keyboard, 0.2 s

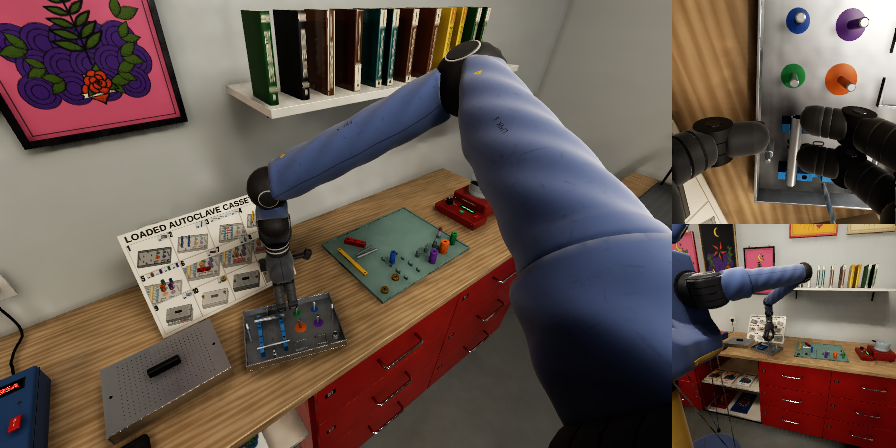R -144 677 580, 0 100 1, 29 1 -96, 19, tips 0 -22 159, 15 20 160, -15 20 160. Base. Camera 755, 0 59 81, 100 0 0

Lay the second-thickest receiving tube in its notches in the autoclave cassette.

> d34 r6 w36 i1 q2 j1 z6
